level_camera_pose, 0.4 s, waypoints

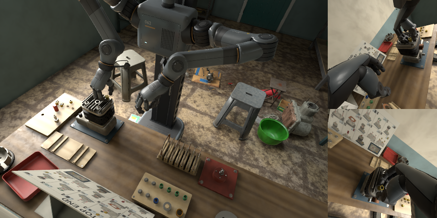R -207 634 666, 12 98 17, -60 21 -77, 23, tips 17 27 123, 25 66 125, 6 66 125, -13 40 64. L -12 589 569, 0 100 0, 87 0 50, 47, tips 17 -15 124, 26 -78 125, 6 -78 125, -13 -40 66. Base. Camera 832, 7 72 69, 100 -9 0
R448659416512598517440521423023t500500500i500500500m500500500r500500500 L497647392500600500587500550047t500500500i500500500m500500500r500500500 B500500500

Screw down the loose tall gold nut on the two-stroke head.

R448659417496598521515522404022t500501500r500500502 Li500499500r500500499
